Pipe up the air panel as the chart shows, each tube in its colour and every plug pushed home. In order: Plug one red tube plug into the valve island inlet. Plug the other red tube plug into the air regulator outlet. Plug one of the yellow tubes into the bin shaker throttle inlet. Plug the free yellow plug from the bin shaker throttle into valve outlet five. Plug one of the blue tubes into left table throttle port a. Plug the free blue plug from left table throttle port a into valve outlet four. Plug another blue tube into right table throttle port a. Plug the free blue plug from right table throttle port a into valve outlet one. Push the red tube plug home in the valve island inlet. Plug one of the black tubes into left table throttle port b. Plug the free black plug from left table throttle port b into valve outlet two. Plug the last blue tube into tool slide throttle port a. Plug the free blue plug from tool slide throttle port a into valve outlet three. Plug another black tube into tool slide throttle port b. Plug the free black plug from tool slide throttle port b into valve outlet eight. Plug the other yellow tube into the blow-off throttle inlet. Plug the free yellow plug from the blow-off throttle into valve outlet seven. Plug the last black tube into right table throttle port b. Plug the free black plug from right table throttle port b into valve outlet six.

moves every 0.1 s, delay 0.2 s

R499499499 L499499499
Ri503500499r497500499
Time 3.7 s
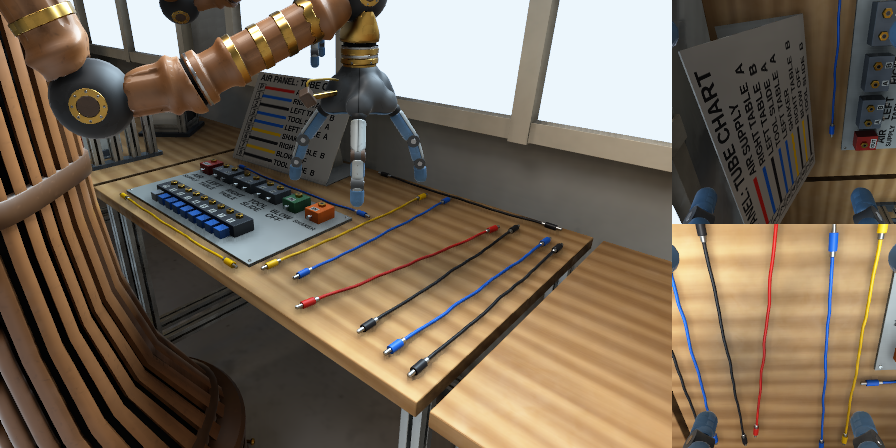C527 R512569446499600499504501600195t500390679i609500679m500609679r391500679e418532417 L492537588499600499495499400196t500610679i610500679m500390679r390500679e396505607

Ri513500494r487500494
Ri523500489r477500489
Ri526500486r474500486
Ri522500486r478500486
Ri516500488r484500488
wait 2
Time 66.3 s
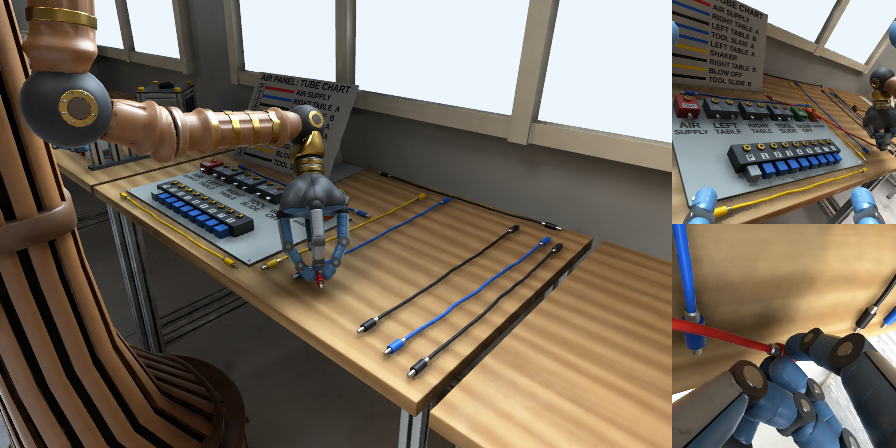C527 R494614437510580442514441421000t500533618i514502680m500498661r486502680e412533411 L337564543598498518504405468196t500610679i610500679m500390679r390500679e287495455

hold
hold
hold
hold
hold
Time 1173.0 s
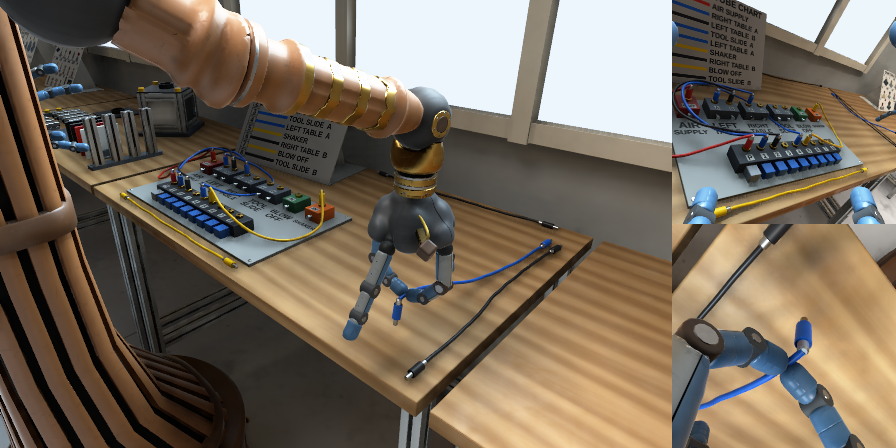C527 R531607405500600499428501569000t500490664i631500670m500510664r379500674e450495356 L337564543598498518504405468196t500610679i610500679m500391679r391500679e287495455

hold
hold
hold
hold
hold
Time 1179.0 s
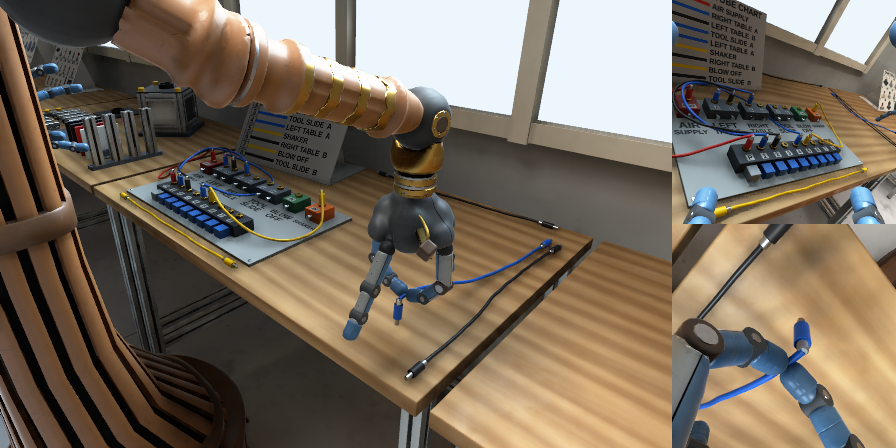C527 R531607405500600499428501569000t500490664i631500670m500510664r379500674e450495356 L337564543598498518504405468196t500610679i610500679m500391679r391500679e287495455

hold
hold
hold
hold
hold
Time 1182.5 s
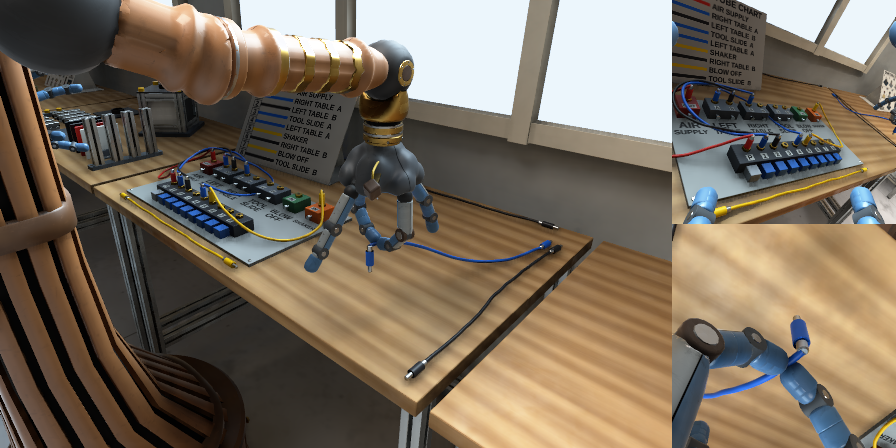C527 R521593426501600500446501584000t500490664i631500670m500510664r379500674e443501359 L337564543598498518504405468196t500610679i610500679m500391679r391500679e287495455

R490486531500508501500
R492486533500509501500
R493485535499509500500
R494485536499508500500
R494486538500508500500
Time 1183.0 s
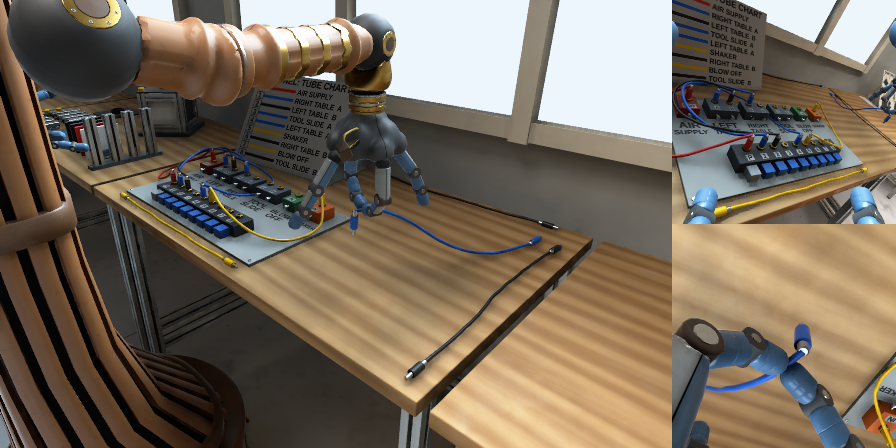C527 R516585443500600500461500592000t500490664i631500670m500510664r379500674e444508367 L337564543598498518504405468196t500610679i610500679m500391679r391500679e287495455

R494486539500509500500
R494486539500509500500
R493488539500509500500
R493490539500509500500
R492493539500508500500
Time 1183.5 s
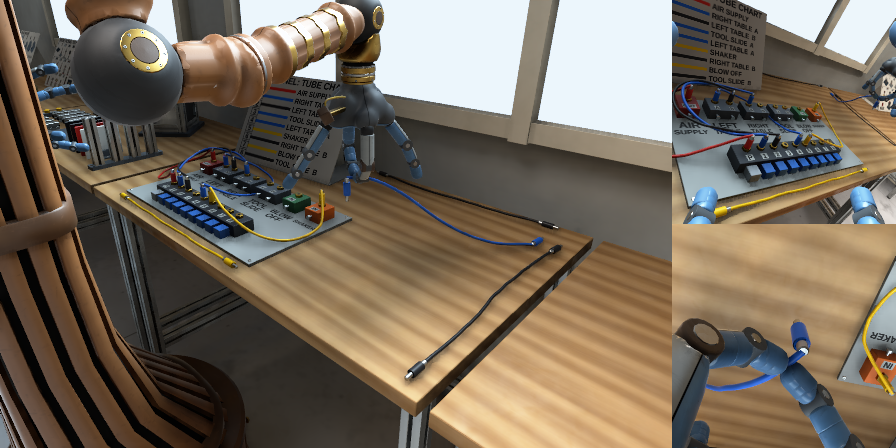C527 R513578463500600500477501597000t500490664i631500670m500510664r379500674e448518381 L337564543598498518504405468196t500610679i610500679m500391679r391500679e287495455

R492495537500508500500
R491497537500508500500
R490499538500508500500
R489500538500509500500
R489500538500509499500
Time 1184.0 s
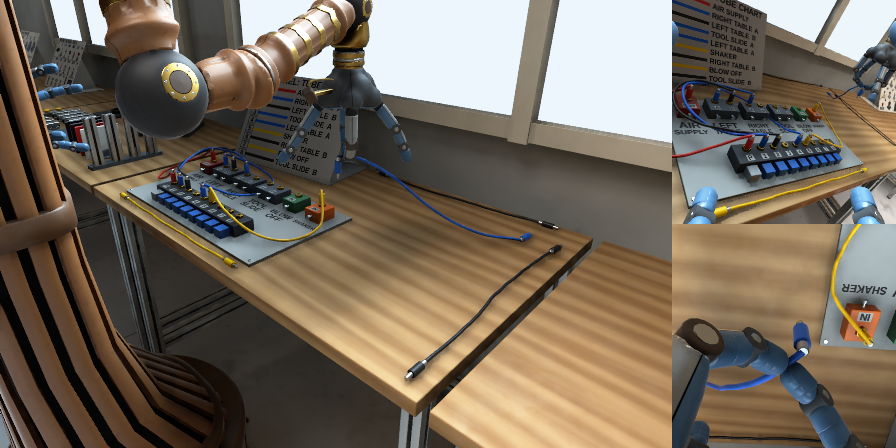C527 R509575483499600500493500600000t500490664i631500670m500510664r379500674e449527400 L337564543598498518504405468196t500610679i610500679m500391679r391500679e287495455

R489501538500508499500e494511537
R489502539500508499500
R489502537500508499500
R489501533500508500500
R493500520500505500500
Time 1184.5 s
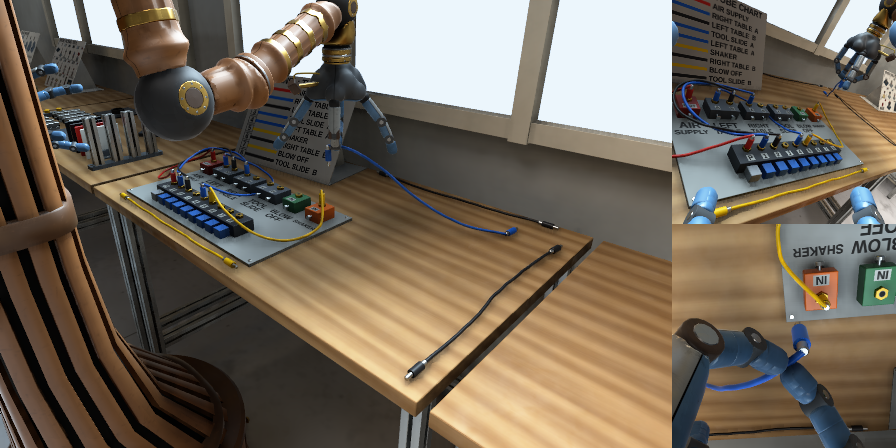C527 R503576504499600499510501600000t500490664i631500670m500510664r379500674e445534422 L337564543598498518504405468196t500610679i610500679m500391679r391500679e287495455

R497499507
hold
hold
hold
R500500500
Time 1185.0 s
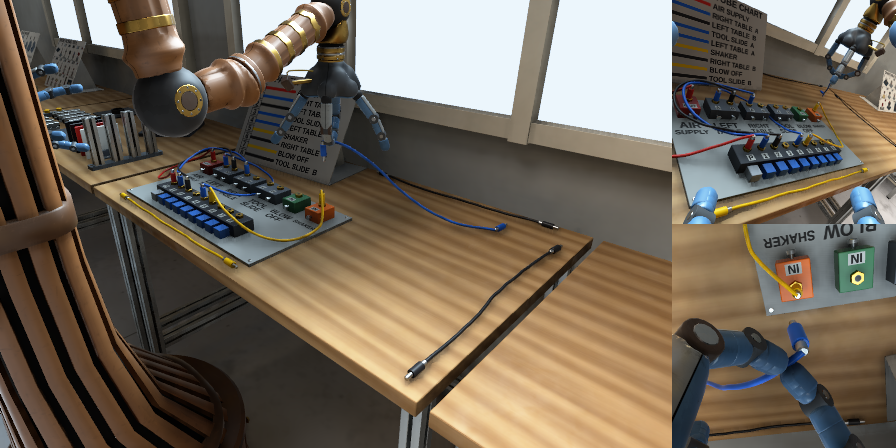C527 R500576511499600499515501599000t500490664i631500670m500510664r379500674e440536434 L337564543598498518504405468196t500610679i610500679m500391679r391500679e287495455

hold
R499500499
hold
R500500499
hold
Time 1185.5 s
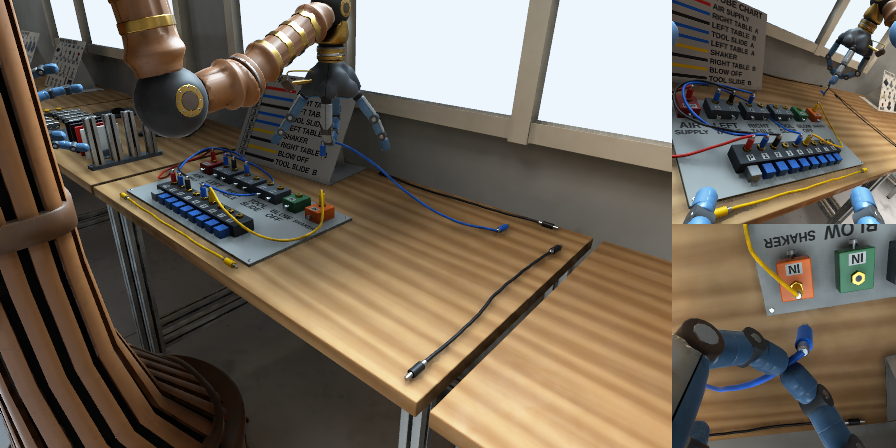C527 R500576511499600499515501599000t500490664i631500670m500510664r379500674e440536433 L337564543598498518504405468196t500610679i610500679m500391679r391500679e287495455

hold
hold
hold
R495500513500504499500e492501515
R490501525500507499500
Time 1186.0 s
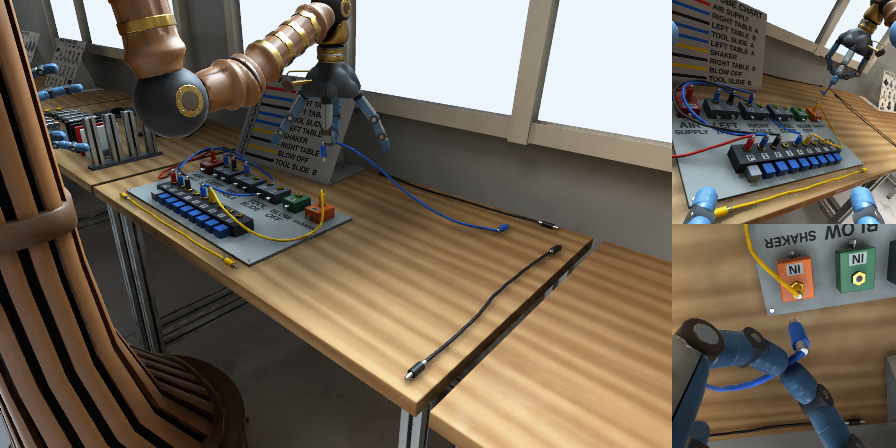C527 R500576511499600500515501599000t500490664i631500670m500510664r379500674e440536433 L337564543598498518504405468196t500610679i610500679m500391679r391500679e287495455

R485502528500507500500
R483502526500506500500
R482502525500505499500
R482503524500503499500
R481504521500502500500
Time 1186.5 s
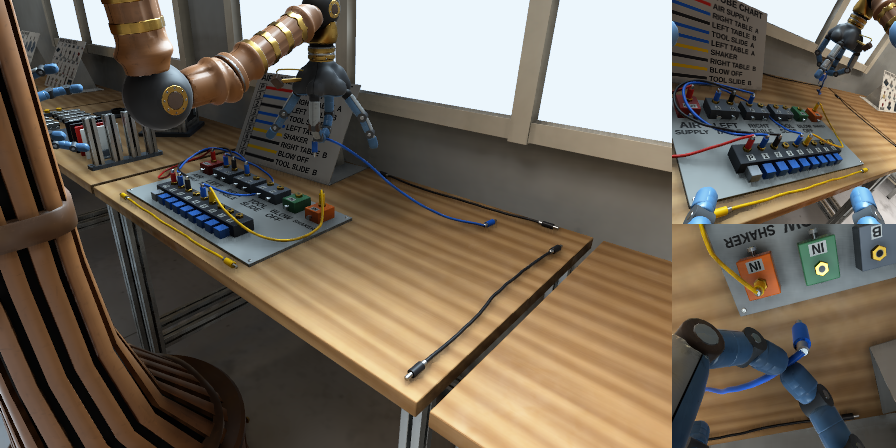C527 R494577523499600500526500597000t500490664i631500670m500510664r379500674e430537447 L337564544598498519504405468196t500610679i610500679m500391679r391500679e287495455

R479505520500503500500
R479507518500503500500
R478508517500502500500
R479508514500502500500
R480507513501503500500
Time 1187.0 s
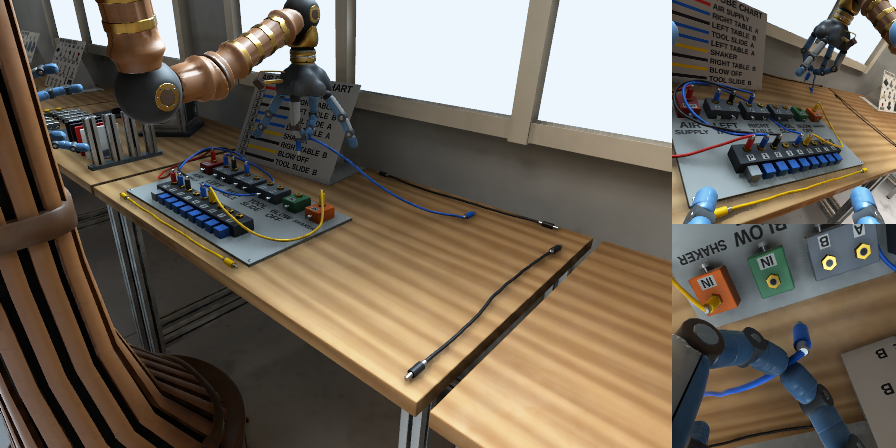C527 R483580535500600499531501595000t500490664i631500670m500510664r379500674e424536455 L337564543598498518504405468196t500610679i610500679m500391679r391500679e287495455

R482507511
R484508509500502500500
R485509507500501500500
R485508507
R486508506
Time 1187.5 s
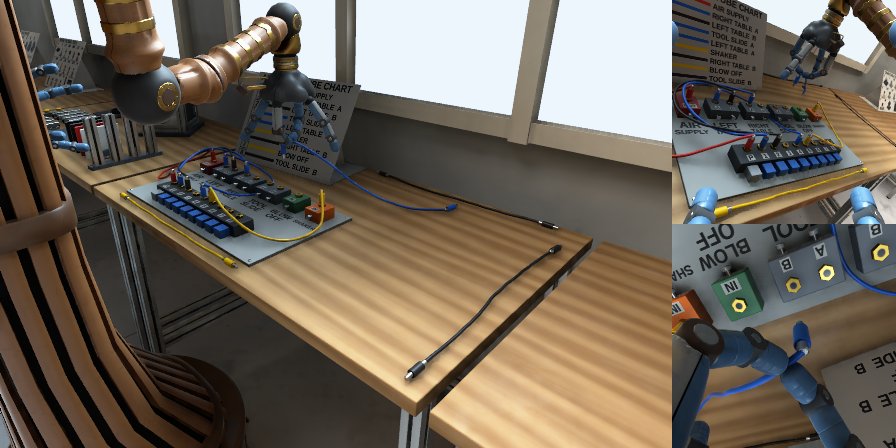C527 R473585541500600499535501594000t500490664i631500670m500510664r379500674e423536454 L337564543598498518504405468196t500610679i610500679m500391679r391500679e287495455

R485508506
R486509505500499501500
R488509504
R490509503501499500500
R493510502
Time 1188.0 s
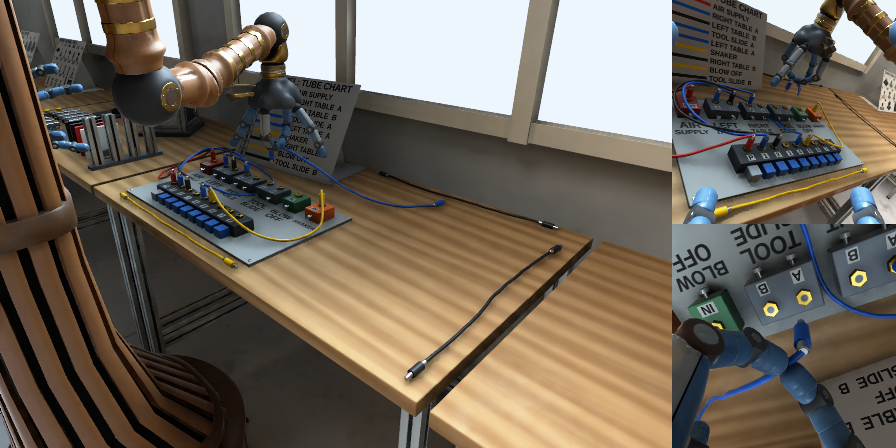C527 R465590545500600499534501594000t500490664i631500670m500510664r379500674e424537452 L337564543598498518504405468196t500610679i610500679m500391679r391500679e287495455

R496510501
R498509501
R500508501
R501508500
R501509499
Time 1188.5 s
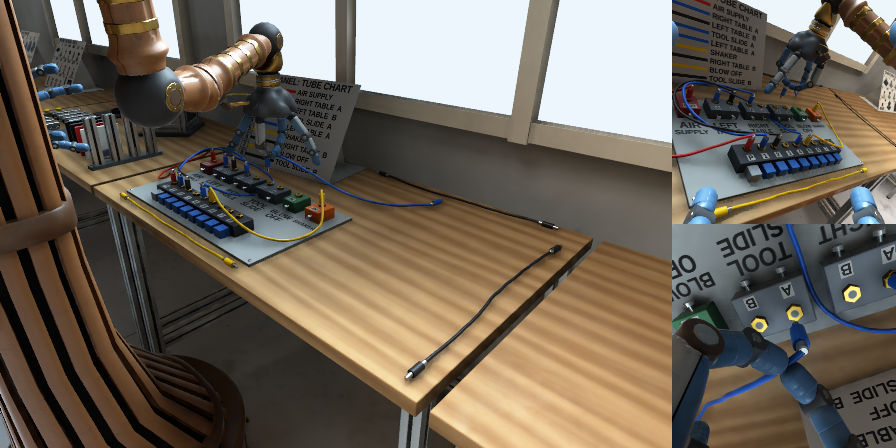C527 R462595546500600500534500594000t500490664i631500670m500510664r379500674e426537450 L337564543598498518504405468196t500610679i610500679m500391679r391500679e287495455

R501508499
R500506499
R500504499
hold
hold
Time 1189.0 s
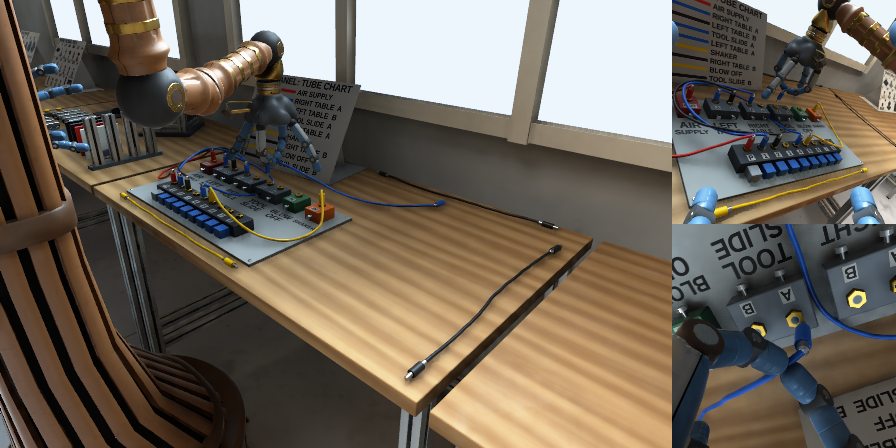C527 R462599546500600500534500594000t500490664i631500670m500510664r379500674e426537449 L337564543598498518504405468196t500610679i610500679m500391679r391500679e287495455

hold
hold
hold
hold
hold
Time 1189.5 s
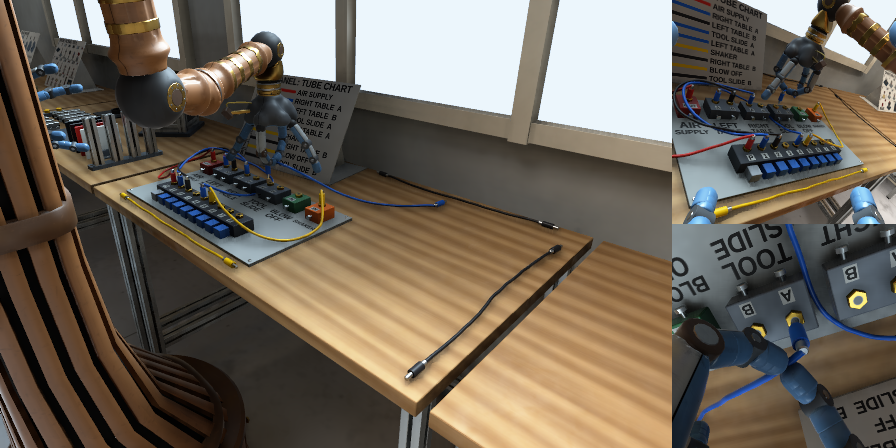C527 R462599546500600500534500594000t500490664i631500670m500510664r379500674e427537449 L337564543598498518504405468196t500610679i610500679m500391679r391500679e287495455

hold
hold
hold
hold
hold
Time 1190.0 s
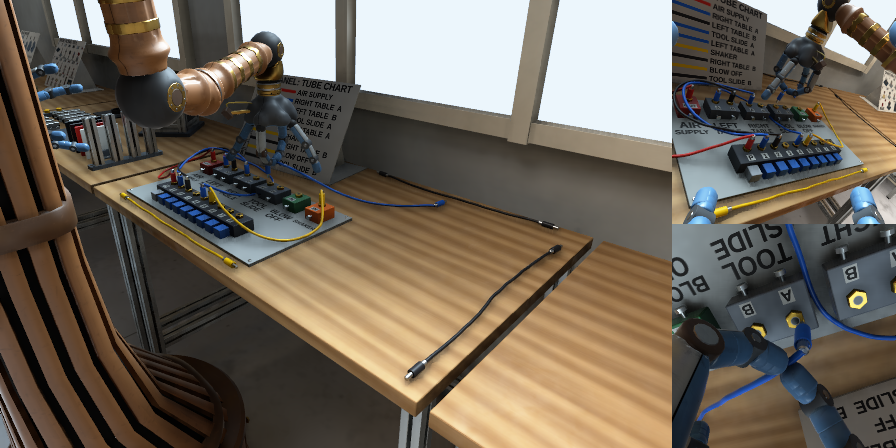C527 R462599546500600500534500594000t500490664i631500670m500510664r379500674e427537449 L337564543598498518504405468196t500610679i610500679m500391679r391500679e287495455

hold
hold
hold
hold
hold
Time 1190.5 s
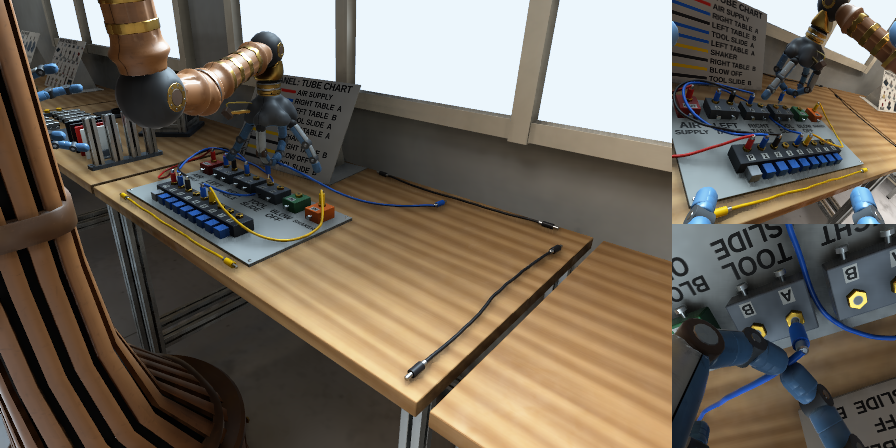C527 R462599546500600500534500594000t500490664i631500670m500510664r379500674e427537449 L337564543598498518504405468196t500610679i610500679m500391679r391500679e287495455

hold
hold
hold
hold
hold
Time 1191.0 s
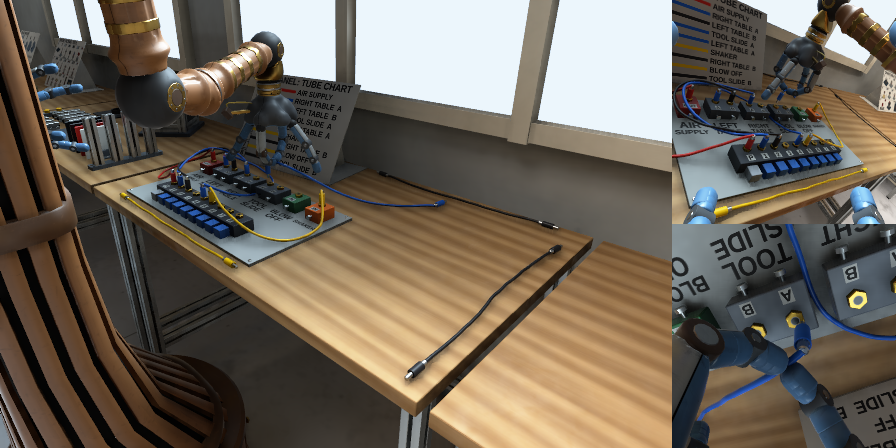C527 R462599546500600500534500594000t500490664i631500670m500510664r379500674e427537449 L337564543598498518504405468196t500610679i610500679m500391679r391500679e287495455

hold
hold
hold
hold
hold
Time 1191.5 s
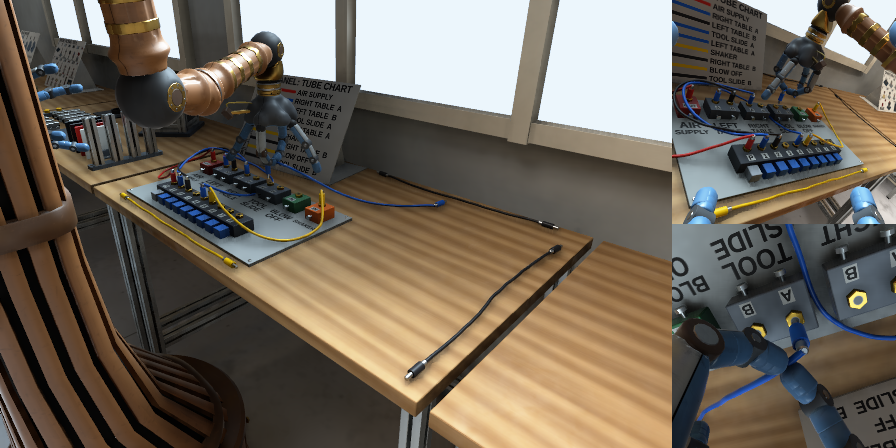C527 R462599546500600500534500594000t500490664i631500670m500510664r379500674e427537449 L337564543598498518504405468196t500610679i610500679m500391679r391500679e287495455

hold
hold
hold
hold
hold
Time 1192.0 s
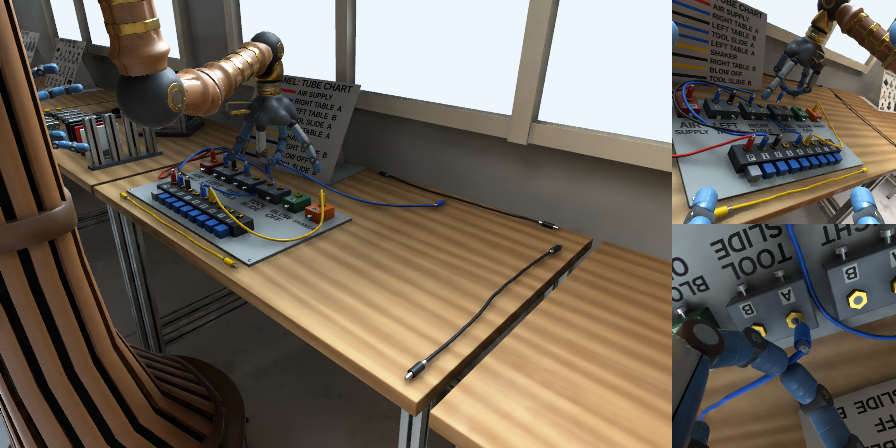C527 R462599546500600500534500594000t500490664i631500670m500510664r379500674e427537449 L337564543598498518504405468196t500610679i610500679m500391679r391500679e287495455

hold
hold
hold
hold
hold
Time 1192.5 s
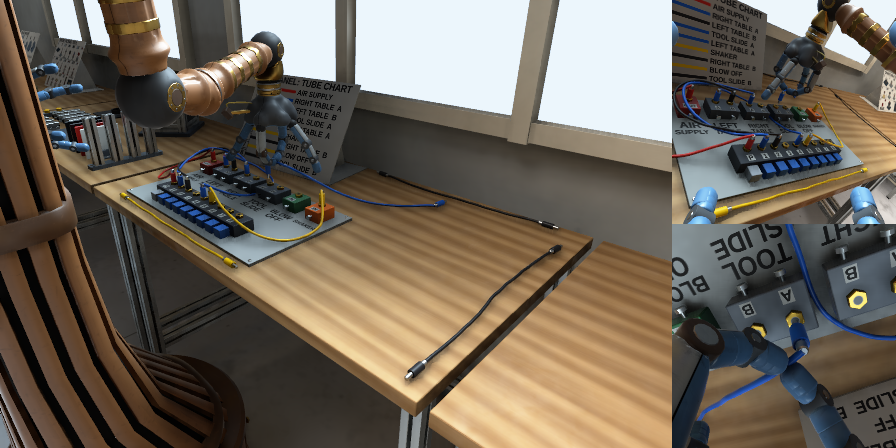C527 R462599546500600500534500594000t500490664i631500670m500510664r379500674e427537449 L337564543598498518504405468196t500610679i610500679m500391679r391500679e287495455

hold
hold
hold
hold
hold
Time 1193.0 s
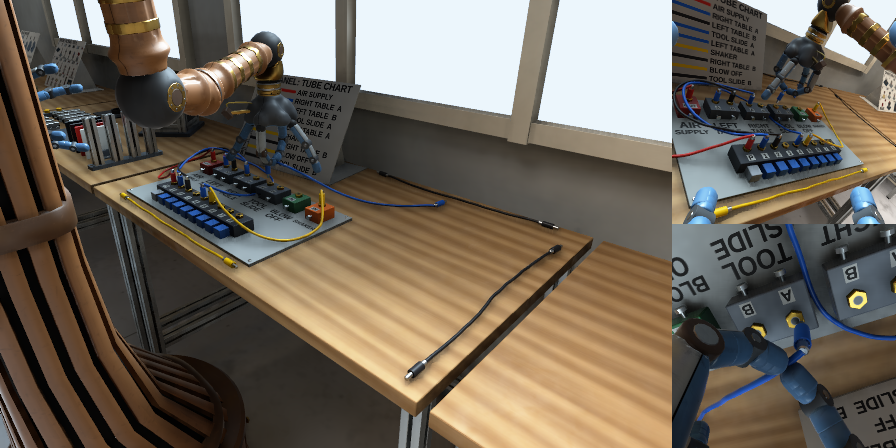C527 R462599546500600500534500594000t500490664i631500670m500510664r379500674e427537449 L337564543598498518504405468196t500610679i610500679m500391679r391500679e287495455

hold
hold
hold
hold
hold
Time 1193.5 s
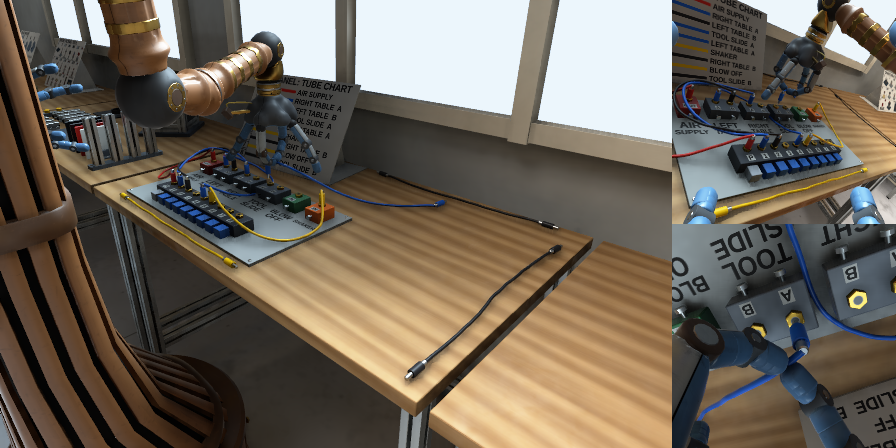C527 R462599546500600500534500594000t500490664i631500670m500510664r379500674e427537449 L337564543598498518504405468196t500610679i610500679m500391679r391500679e287495455

hold
hold
hold
hold
hold
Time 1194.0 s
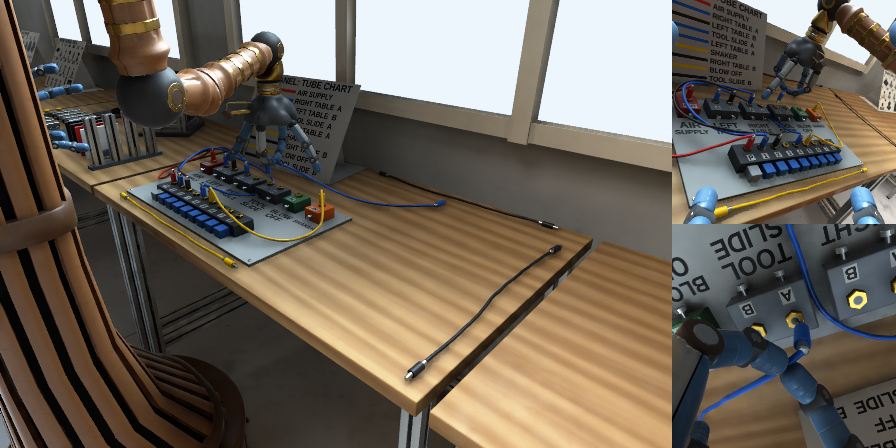C527 R462599546500600500534500594000t500490664i631500670m500510664r379500674e427537449 L337564543598498518504405468196t500610679i610500679m500391679r391500679e287495455

hold
hold
hold
hold
hold
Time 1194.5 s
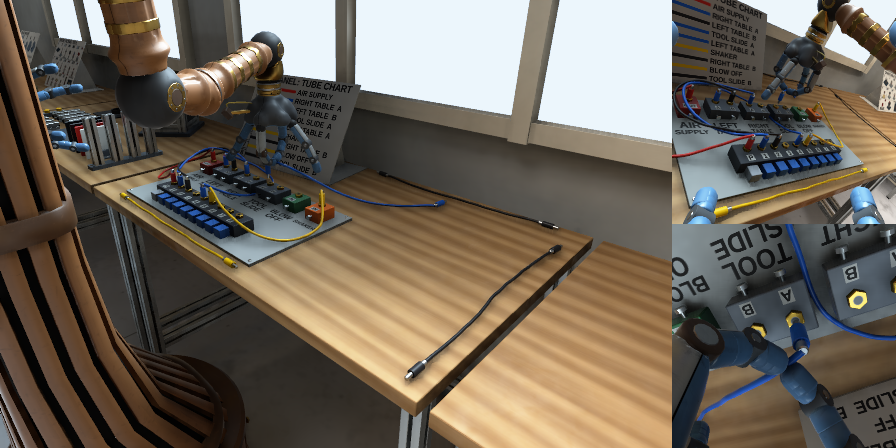C527 R462599546500600500534500594000t500490664i631500670m500510664r379500674e427537449 L337564543598498518504405468196t500610679i610500679m500391679r391500679e287495455

hold
hold
hold
hold
hold
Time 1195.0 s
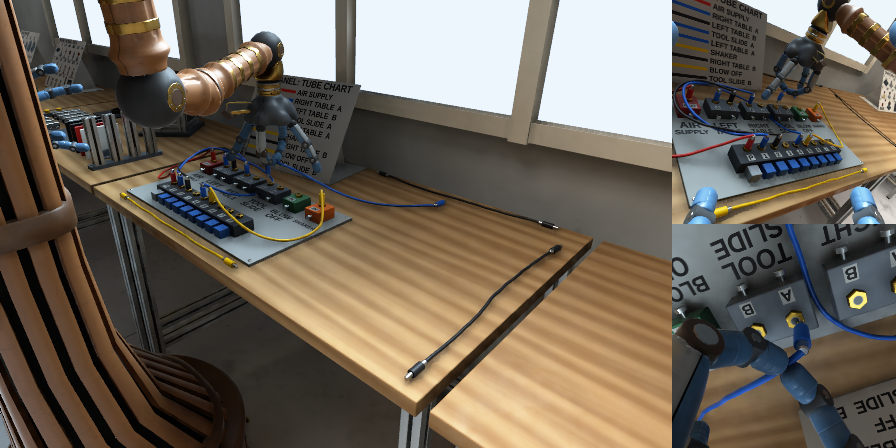C527 R462599546500600500534500594000t500490664i631500670m500510664r379500674e427537449 L337564543598498518504405468196t500610679i610500679m500391679r391500679e287495455

hold
hold
hold
hold
hold
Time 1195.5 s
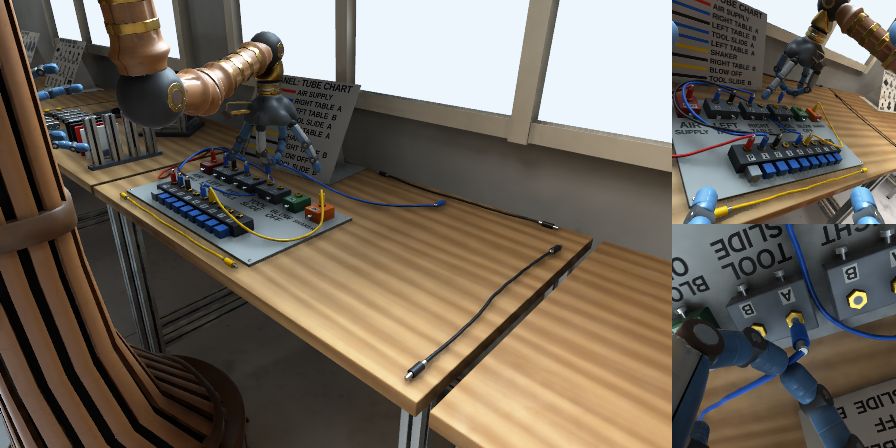C527 R462599546500600500534500594000t500490664i631500670m500510664r379500674e427537449 L337564543598498518504405468196t500610679i610500679m500391679r391500679e287495455

hold
hold
R501501499
R502502499
R502502499
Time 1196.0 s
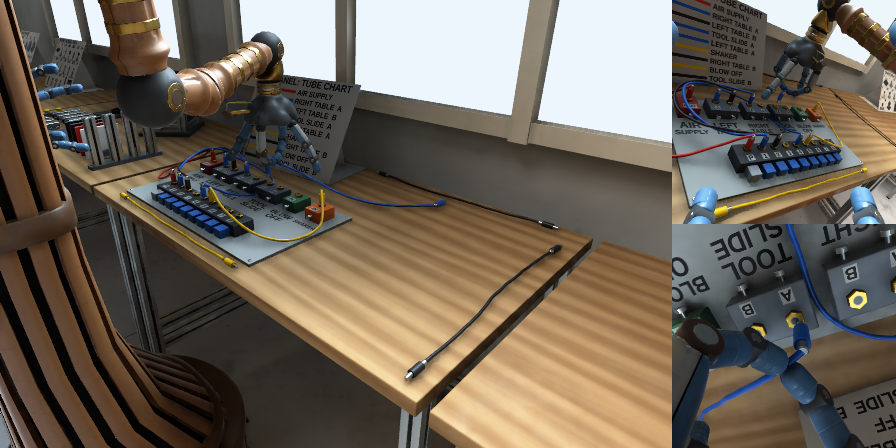C527 R462599546500600500534500594000t500490664i631500670m500510664r379500674e427537449 L337564543598498518504405468196t500610679i610500679m500391679r391500679e287495455

R502502499
R503503499
R503503499
R501502499
R501502499
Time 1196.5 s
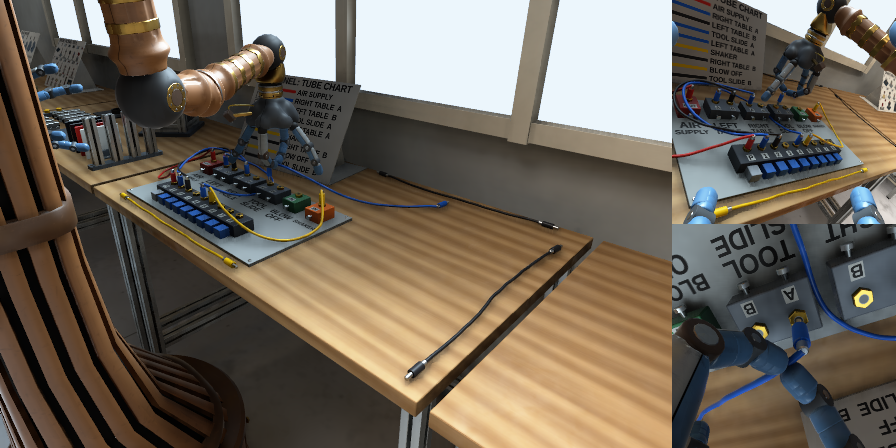C527 R463601546500600500534500594000t500490664i631500670m500510664r379500674e427537449 L337564543598498518504405468196t500610679i610500679m500391679r391500679e287495455

hold
R500500499
hold
hold
hold
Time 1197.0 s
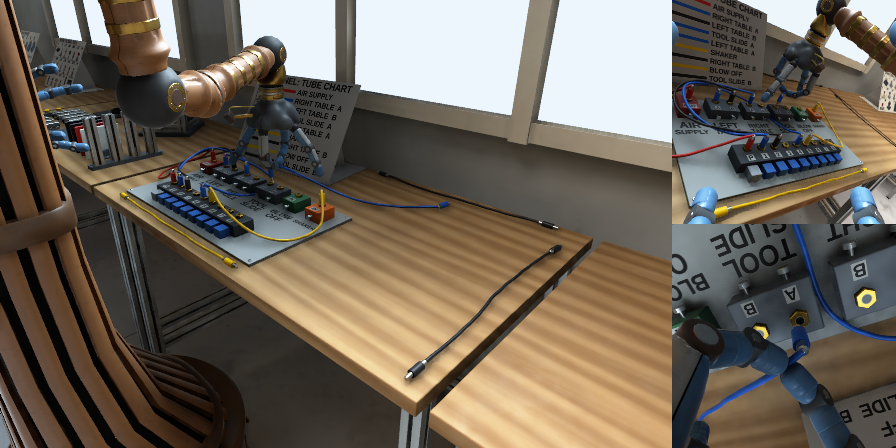C527 R464602546500600500534500594000t500490664i631500670m500510664r379500674e427537449 L337564543598498518504405468196t500610679i610500679m500391679r391500679e287495455

hold
hold
hold
hold
hold
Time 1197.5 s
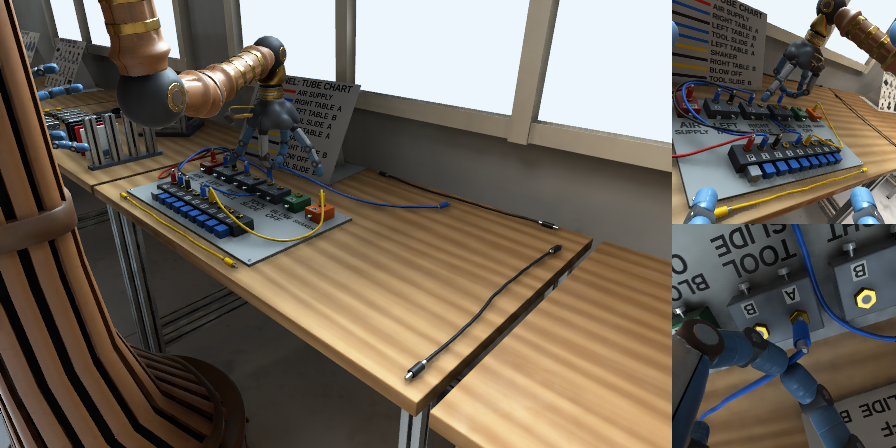C527 R464602546500600500534500594000t500490664i631500670m500510664r379500674e427537449 L337564543598498518504405468196t500610679i610500679m500391679r391500679e287495455

hold
hold
hold
hold
hold
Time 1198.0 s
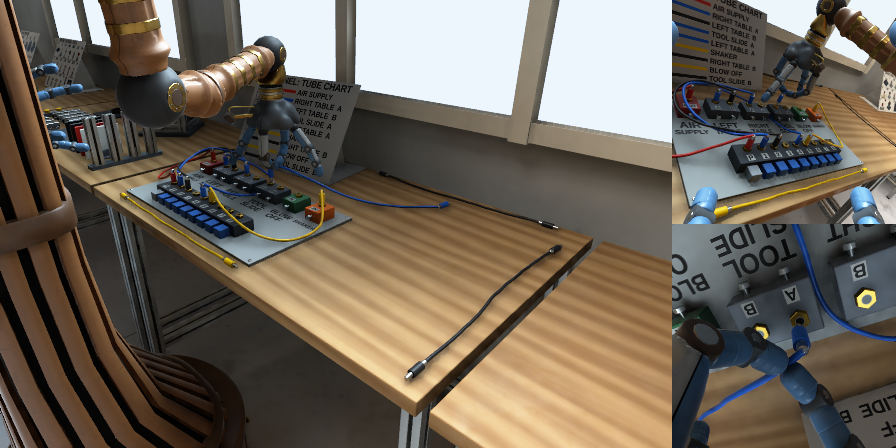C527 R464602546500600500534500594000t500490664i631500670m500510664r379500674e427537449 L337564543598498518504405468196t500610679i610500679m500391679r391500679e287495455

hold
hold
hold
hold
hold
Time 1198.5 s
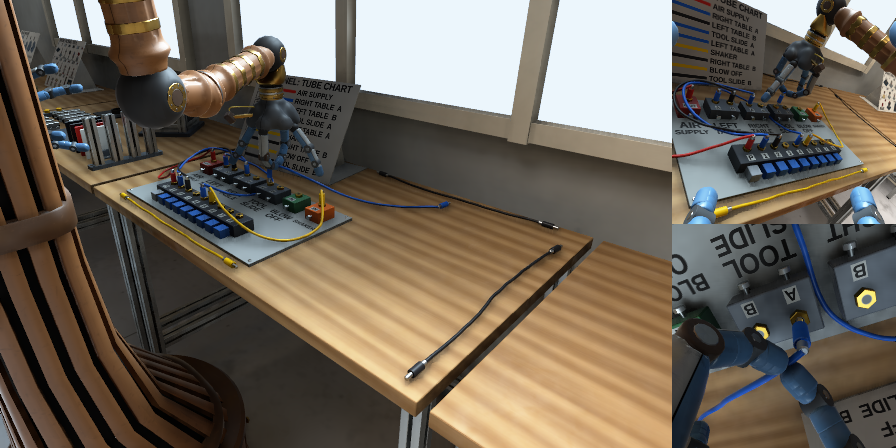C527 R464602546500600500534500594000t500490664i631500670m500510664r379500674e427537449 L337564543598498518504405468196t500610679i610500679m500391679r391500679e287495455

hold
hold
hold
hold
hold
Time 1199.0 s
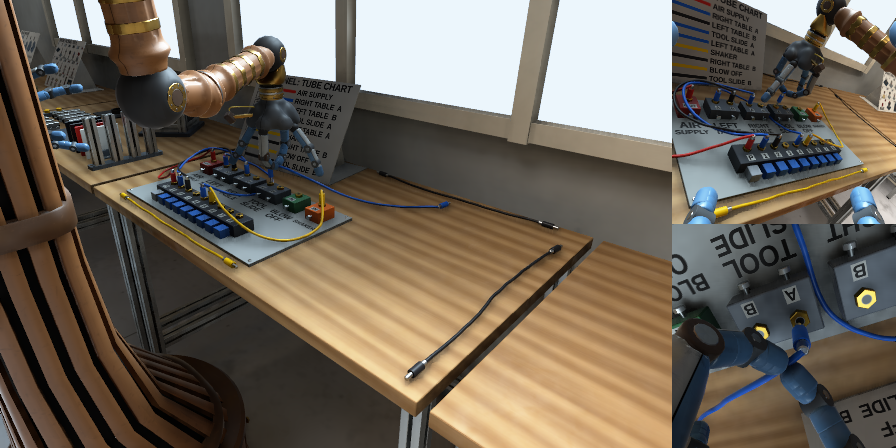C527 R464602546500600500534500594000t500490664i631500670m500510664r379500674e427537449 L337564543598498518504405468196t500610679i610500679m500391679r391500679e287495455

hold
hold
hold
hold
hold
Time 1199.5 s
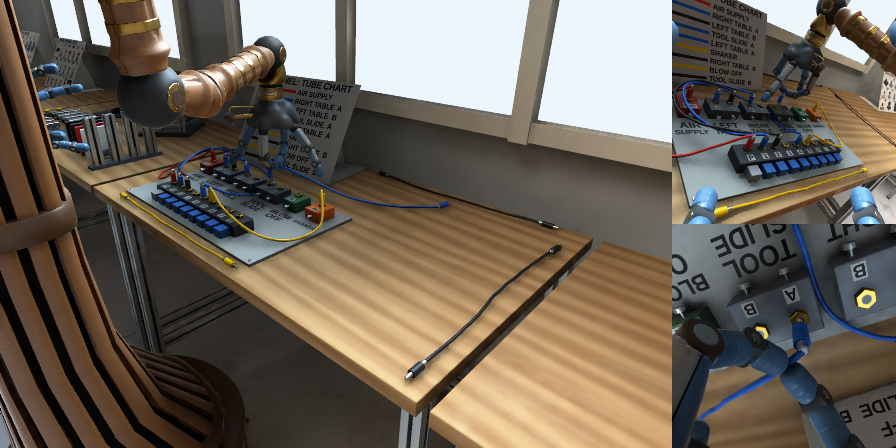C527 R464602546500600500534500594000t500490664i631500670m500510664r379500674e427537449 L337564543598498518504405468196t500610679i610500679m500391679r391500679e287495455

hold
hold
hold
hold
hold
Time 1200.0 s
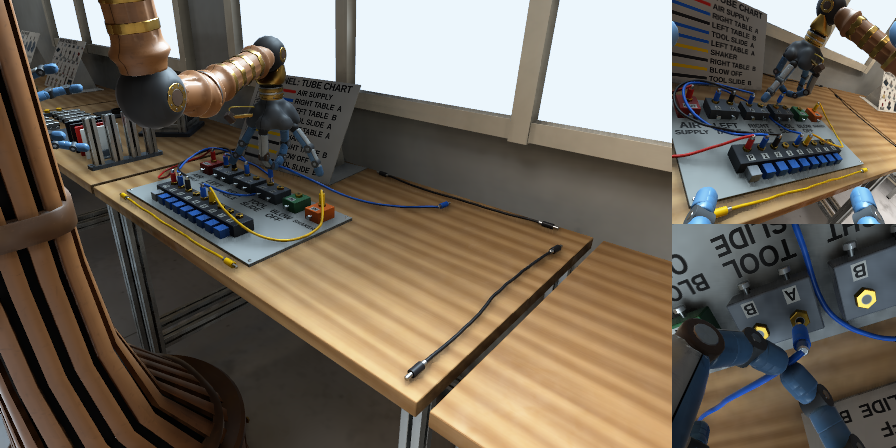C527 R464602546500600500534500594000t500490664i631500670m500510664r379500674e427537449 L337564543598498518504405468196t500610679i610500679m500391679r391500679e287495455

hold
hold
hold
hold
hold
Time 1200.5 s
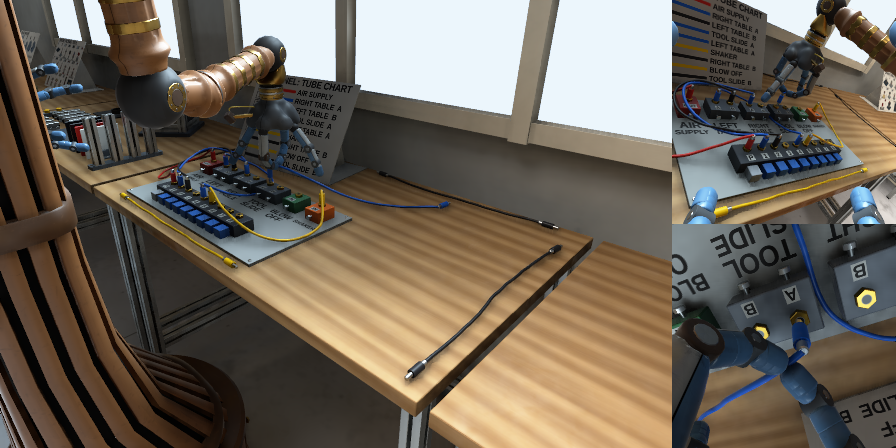C527 R464602546500600500534500594000t500490664i631500670m500510664r379500674e427537449 L337564543598498518504405468196t500610679i610500679m500391679r391500679e287495455

hold
hold
hold
hold
hold
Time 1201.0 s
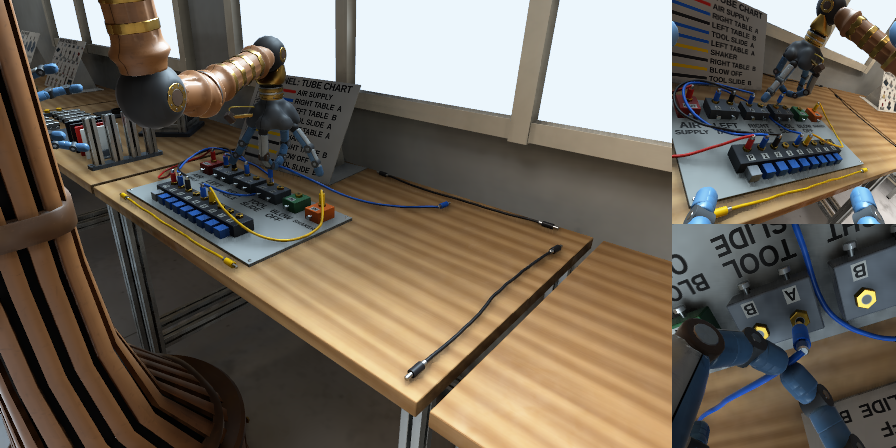C527 R464602546500600500534500594000t500490664i631500670m500510664r379500674e427537449 L337564543598498518504405468196t500610679i610500679m500391679r391500679e287495455

hold
hold
hold
hold
hold
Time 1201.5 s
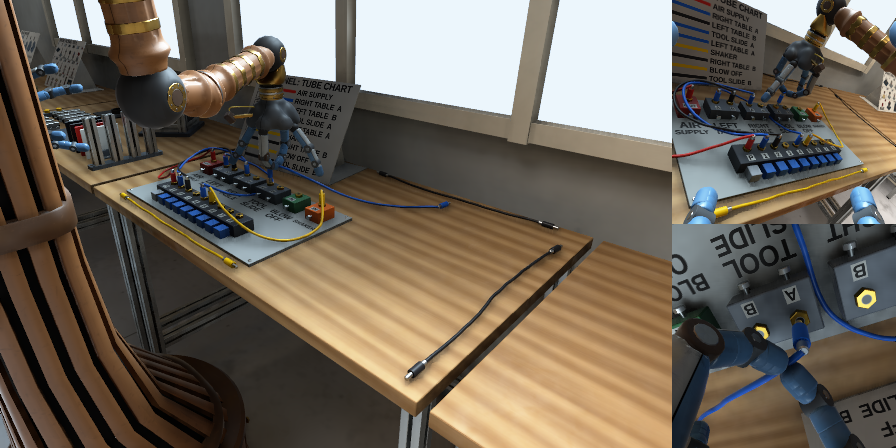C527 R464602546500600500534500594000t500490664i631500670m500510664r379500674e427537449 L337564543598498518504405468196t500610679i610500679m500391679r391500679e287495455

hold
hold
hold
hold
hold
